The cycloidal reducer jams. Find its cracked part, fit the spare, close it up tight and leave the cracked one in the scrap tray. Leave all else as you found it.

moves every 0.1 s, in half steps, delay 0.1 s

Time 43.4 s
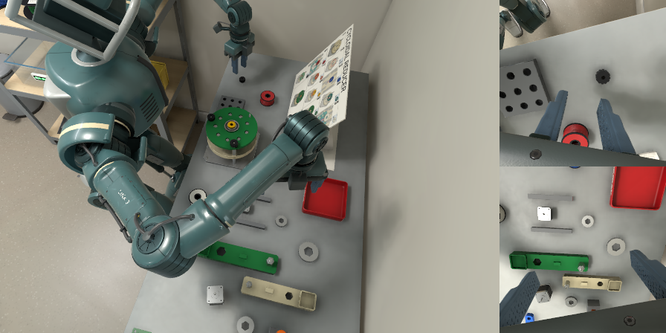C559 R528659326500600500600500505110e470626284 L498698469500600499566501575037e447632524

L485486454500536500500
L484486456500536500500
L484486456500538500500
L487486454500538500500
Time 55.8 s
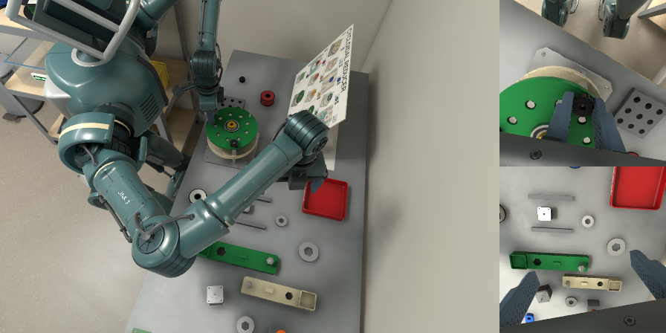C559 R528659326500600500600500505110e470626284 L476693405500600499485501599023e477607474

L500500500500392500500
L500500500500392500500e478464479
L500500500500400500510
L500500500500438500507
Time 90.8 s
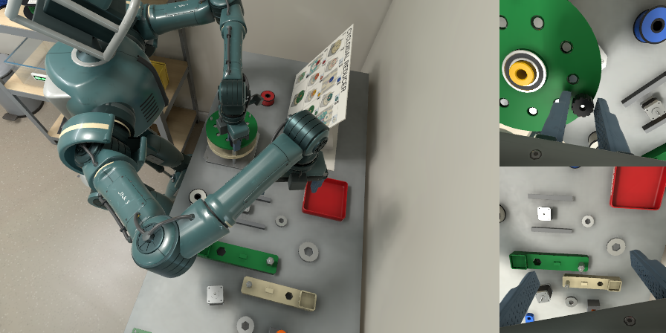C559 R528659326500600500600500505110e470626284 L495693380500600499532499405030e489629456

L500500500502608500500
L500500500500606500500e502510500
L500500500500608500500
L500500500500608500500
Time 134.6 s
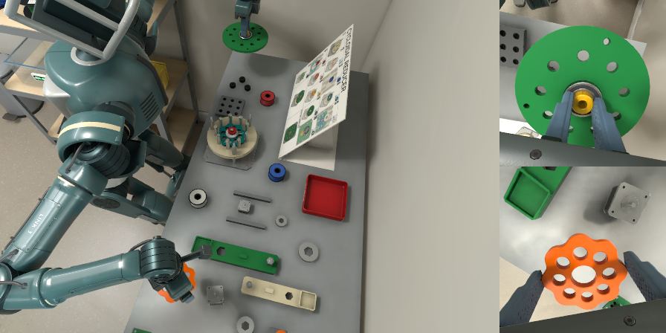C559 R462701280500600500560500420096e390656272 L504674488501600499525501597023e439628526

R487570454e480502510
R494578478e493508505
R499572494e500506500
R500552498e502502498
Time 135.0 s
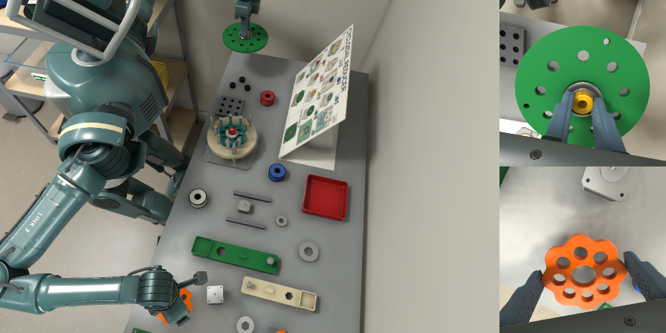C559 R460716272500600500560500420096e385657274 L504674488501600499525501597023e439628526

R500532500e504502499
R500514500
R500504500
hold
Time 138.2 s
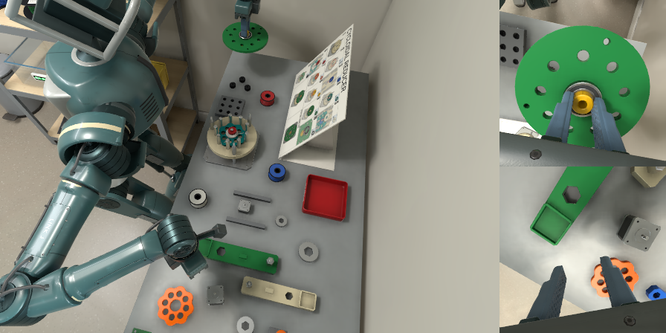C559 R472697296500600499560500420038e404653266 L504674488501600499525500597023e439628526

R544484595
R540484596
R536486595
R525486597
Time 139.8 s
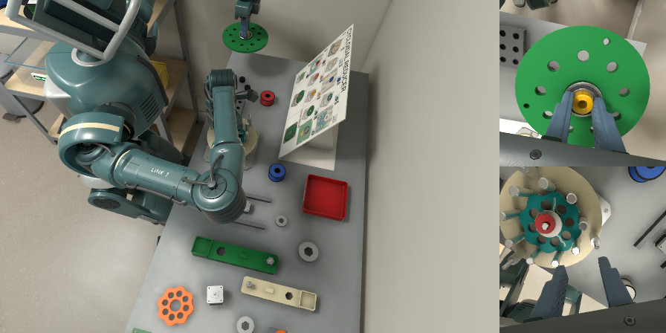C559 R490686386500600499560500420038e493630311 L504674488501600499525501597023e439628526

R517538558
R511528529
hold
hold
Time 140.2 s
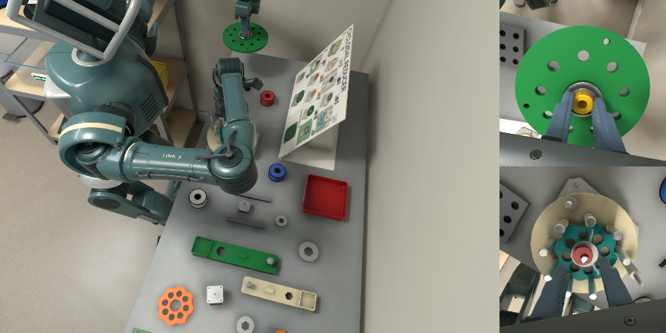C559 R493692399500600500560500420038e498632325 L504674488501600499526501597023e439628526

hold
hold
hold
R500522500
R502544500
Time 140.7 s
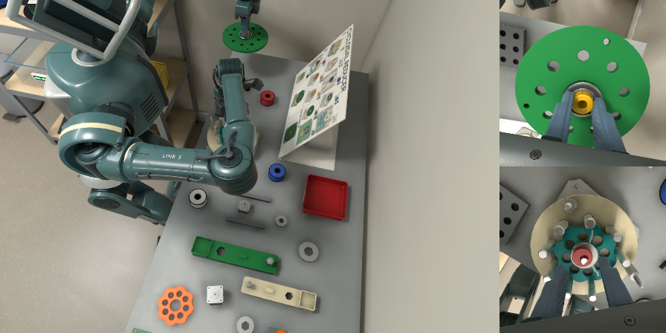C559 R494692399500600500560500420038e497633324 L504674488501600499526501597023e439628526

R500544500
R500530500
R500514500
R500504500
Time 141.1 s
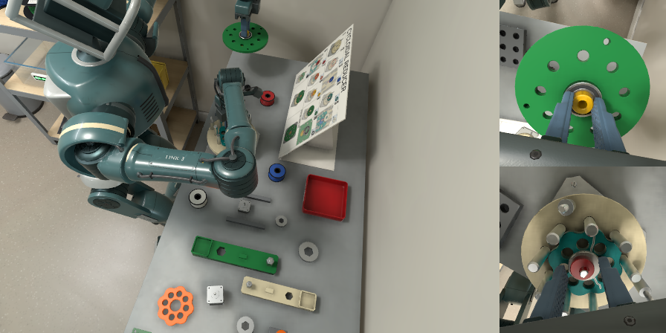C559 R494700399500600500560500420038e498637325 L504674488501600499525501597023e439628526

hold
R500500500500500500482
hold
hold
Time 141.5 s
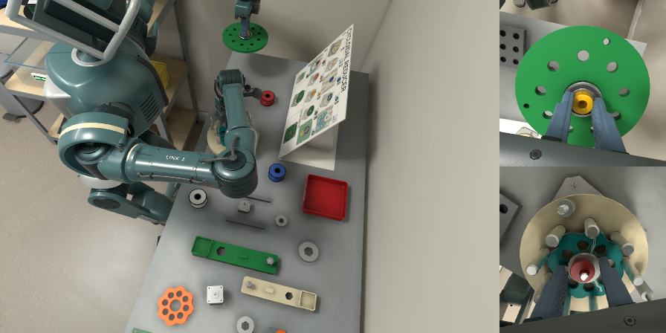C559 R494701399500600500560500420034e498637325 L504674488501600499525501597023e439628526

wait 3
R498500500500500500492
hold
hold
R500482498
R500462498
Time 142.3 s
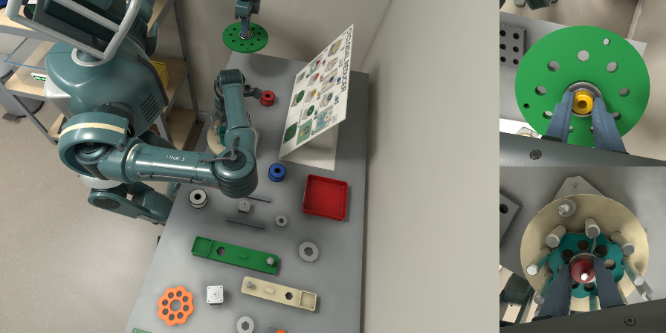C559 R494701399500600500560500420027e498637325 L504674488501600499525501597023e439628526

R500448500500498500500
R503444495498496500500
R523452476500494500500
R544468454500492500500
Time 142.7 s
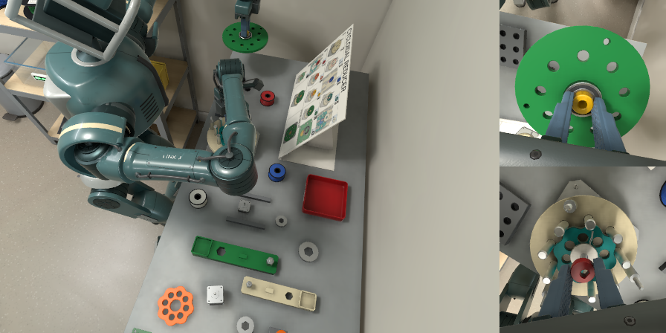C559 R494691399500600500561500421027e497632324 L504674488501600499526501597023e439628526

R560484435500490500500
R568496428500490500500
R568504426500490500500
R568510426500490500500e478510449
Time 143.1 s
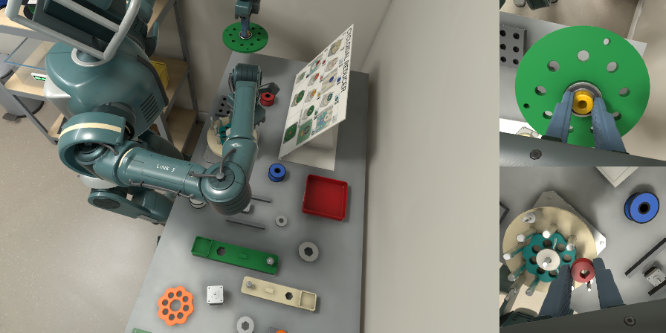C559 R506686386500600500566500425027e494633312 L504674488501600499526501597023e439628526

R566520428498490500500
R565530430498490500500
R565538431500492500500
R562544433500492498500
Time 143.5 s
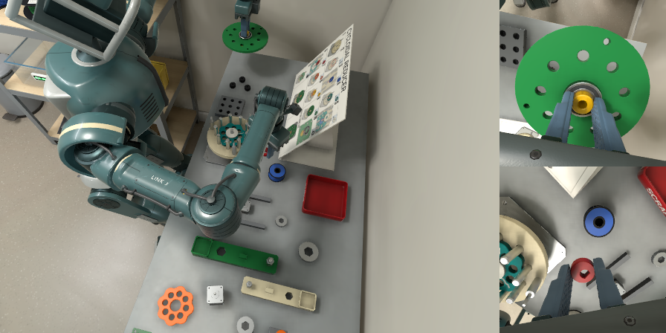C559 R521691370500600500572500431027e489636302 L504674488501600499525501597023e439628526

R560548437500490498500
R552552443500490498500
R537568460500490500500
R521580478500490500500
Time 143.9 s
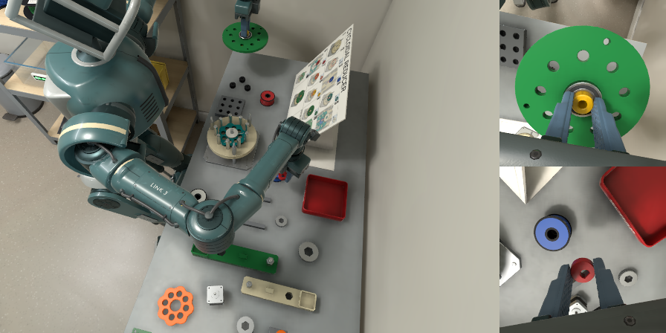C559 R534701355500600500577500436027e487643297 L504674488501600499525501597023e439628526

R508578491500492498500
R502566498500494498500
R500546502e505512507
R500528502
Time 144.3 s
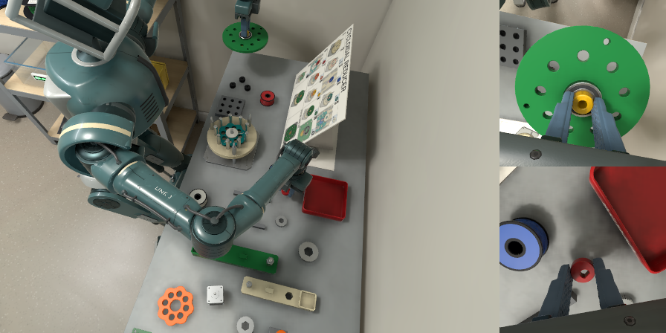C559 R537718352500600500581500441027e487650298 L504674488501600499525501597023e439628526

R500512500
hold
hold
R498500500500500500510
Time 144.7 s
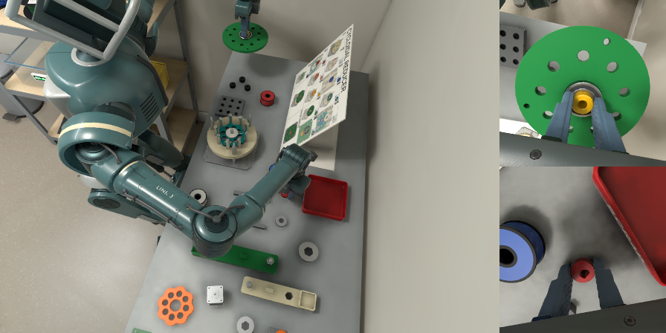C559 R537722353500600500581500441027e488651298 L504674488501600499526501597023e439628526

R498500500500500500511
hold
hold
hold
R500464500
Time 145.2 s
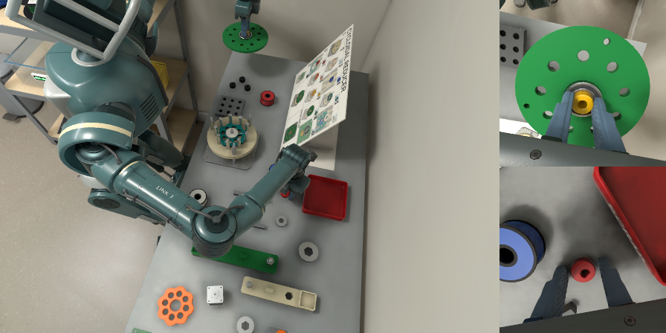C559 R537722353500600500581500441038e488651298 L504674488501600499525501597023e439628526

R500430500500500500512
R495412505
R485412515
R469422533
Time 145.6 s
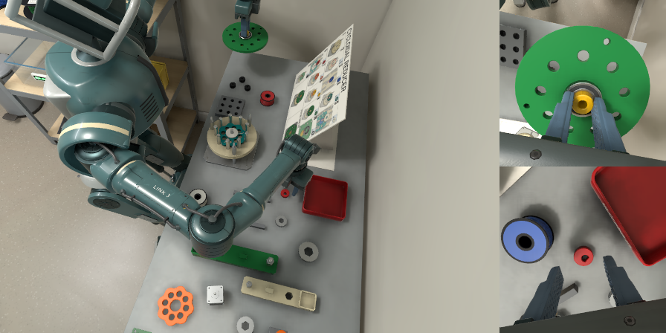C559 R536709353500600500581500441050e487646297 L504674488501600499525501597023e439628526

R451438551
R438448563
R435454569
R432460572
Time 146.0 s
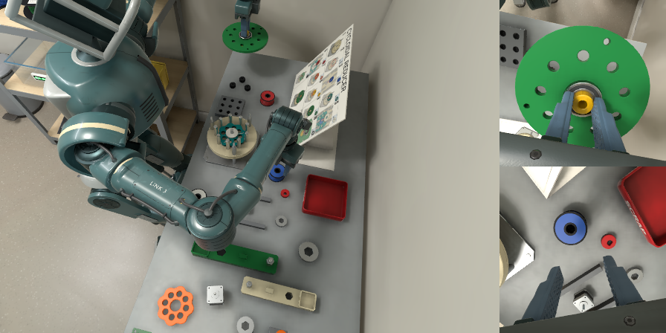C559 R526694363501600500581500441050e488639299 L504674488501600499525501597023e439628526

R430468572e517472538
R430478574
R428488575
R428496575
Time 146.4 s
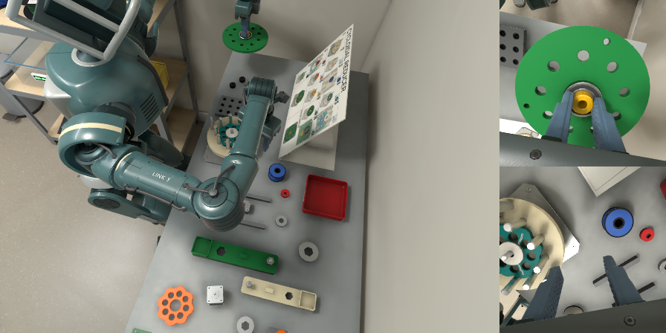C559 R511687380501600500581500441050e492634307 L504674488501600499526501597023e439629526

R430504574
R441522561
R456536544
R477528524
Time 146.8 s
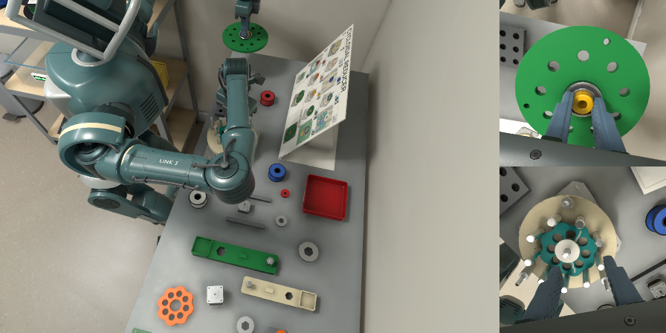C559 R496688395500600500581500441050e496632321 L504674488501600499525501597023e439628526

hold
R500500500500500500500
hold
R500504500
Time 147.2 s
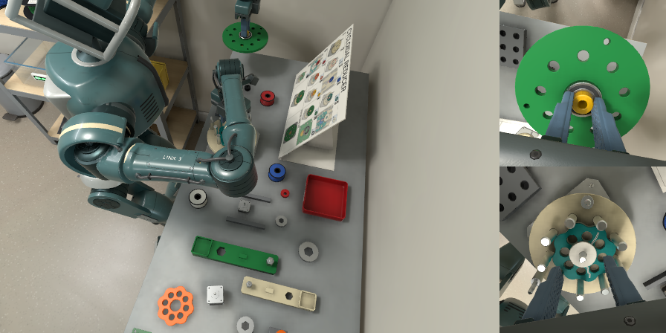C559 R493692398500600500581500441050e498634324 L504674488501600499526501597023e439628526

R500526500
R500548500
R500548498
R500536500
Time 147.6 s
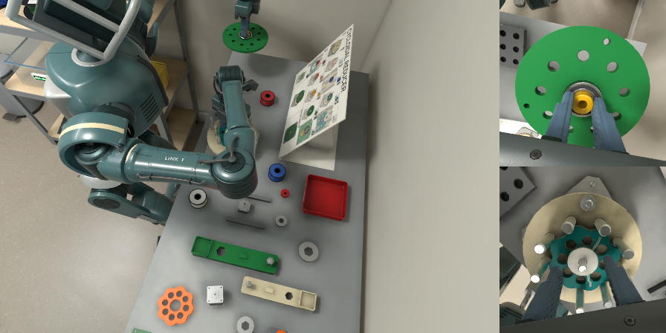C559 R493699398500600500581500441050e498637324 L504674488501600499525501597023e439629526

R500518500
hold
hold
R500500498500500500485
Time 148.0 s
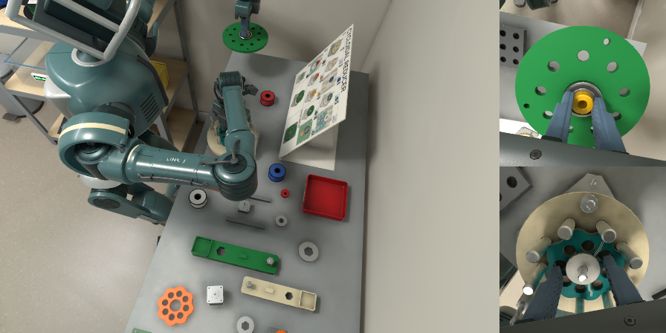C559 R494702399500600500581500441050e498639324 L504674488501600499525501597023e439628526

hold
hold
R500500500
hold
R500500500500500500495
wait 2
R500482500
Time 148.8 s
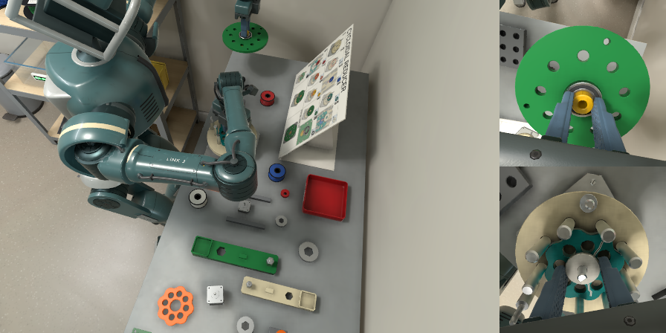C559 R494702398500600500581500441039e498639324 L504674488501600499526501597023e439629526

R500462500e496474497
R500454500
R502454502500502500500
R513452515500508500500
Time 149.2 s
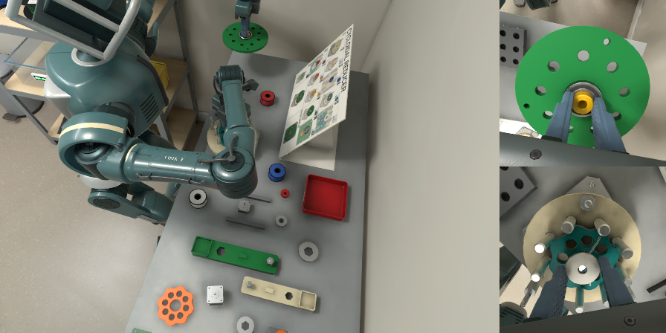C559 R494696398500600500581500441039e498635324 L504674488501600499526501597023e439628526

R531452531500516500500
R551470551500520500500
R566490566500520500500
R571504573500518500500
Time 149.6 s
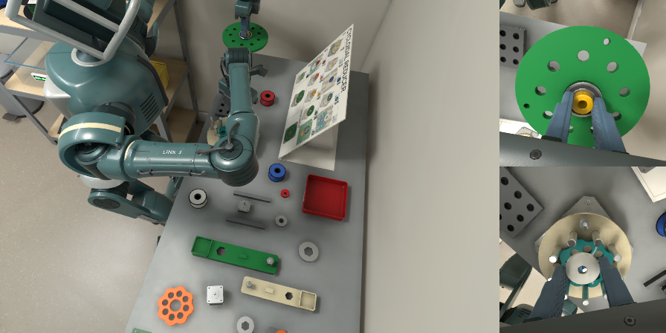C559 R500686405500600500574500433039e498631330 L504674488501600499525500597023e439628526

R571512572500518498500
R568528567500520498500
R563544562500520498500
R554562556500520498500
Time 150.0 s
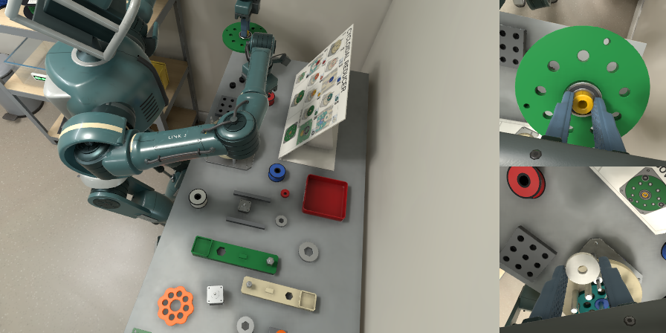C559 R516689421499600499563500423039e499634348 L504674488501600499525500597023e439628526

R545574548500520498500
R533586531500520498500
R519592518502518498500
R509586508502514498500
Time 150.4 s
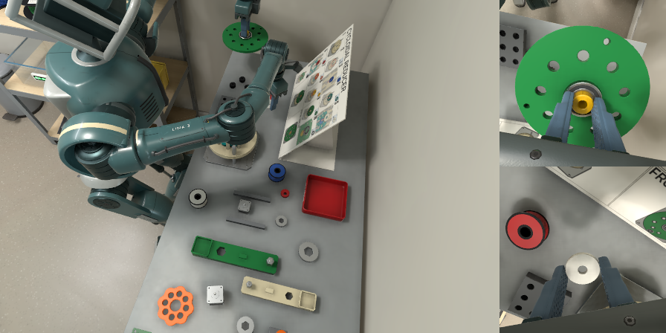C559 R526705431499600499551500414039e498643362 L504674488501600499525501597023e439628526

R502572500500512498500
R500550500
R500530500
R500514500
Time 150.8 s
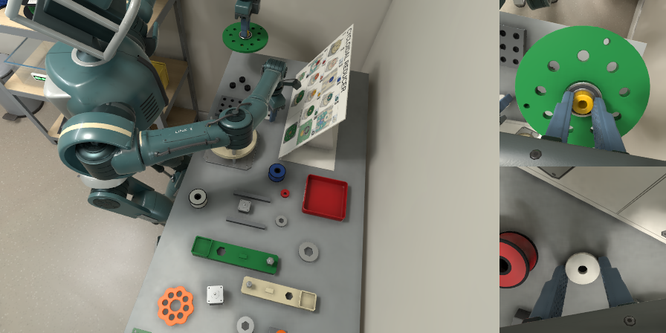C559 R527720432500600500543500410039e497652365 L504674488501600499526501597023e439628526

hold
hold
R498502500500500500510
R498500500500500500511
hold
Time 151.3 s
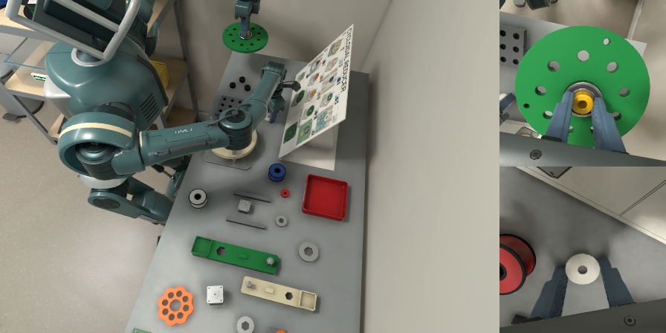C559 R527722432500600500543500410041e497653365 L504674488501600499526501597023e439628526

hold
hold
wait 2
R500472500500492500500
R500442500500482500540
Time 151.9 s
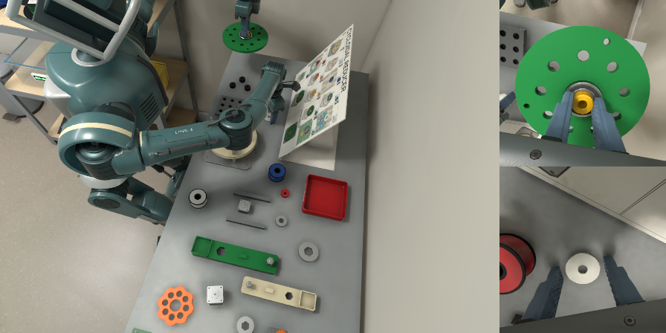C559 R527721432500600500544500410050e497653365 L504674488501600499525501597023e439628526

R500426498500474500540
R497426495500466500540
R490430488500462500540
R482434480500462500536
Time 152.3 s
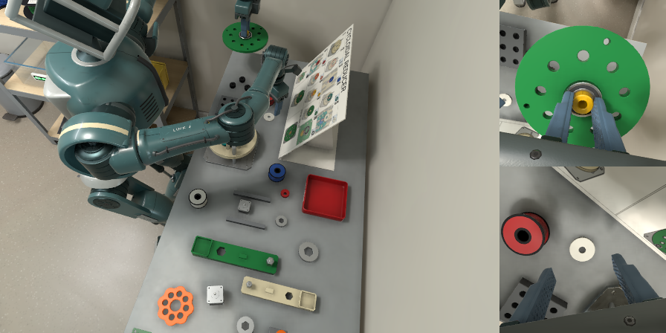C559 R526705431500600500562500422073e498645363 L504674488501600499525501597023e439628526

R471438470500462500500
R467444463500462502500
R462452458500462502500
R456462454500464500500
